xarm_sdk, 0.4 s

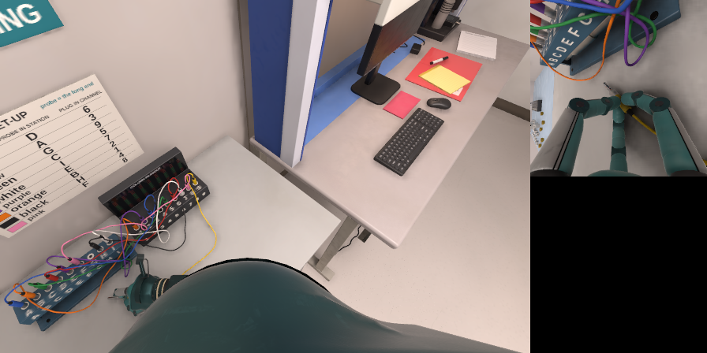R 297 366 877, 14 75 -64, -12 -63 -77, 5, tips 0 -6 148, 12 7 151, -12 7 151. Base. Camera 100 -14 1689, 55 -11 -83, -20 -98 0
arm.set_servo_cartesian([297.4, 366.4, 877.1, -129.8, 0.1, -10.9])
arm.set_gripper_position(30)
arm.move_thumb(0.0, -5.7, 147.6)
arm.move_index(11.8, 6.8, 150.8)
arm.move_middle(-11.7, 6.8, 150.9)
base.move(0.0, 0.0, 0.0)

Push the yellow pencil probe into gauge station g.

arm.set_servo_cartesian([297.3, 366.2, 880.0, -129.9, 0.1, -11.0])
arm.set_gripper_position(0)
arm.move_thumb(0.0, -2.3, 145.4)
arm.move_index(-3.4, -1.3, 141.6)
arm.move_middle(3.6, -1.8, 141.6)
base.move(-0.1, 0.0, 0.0)
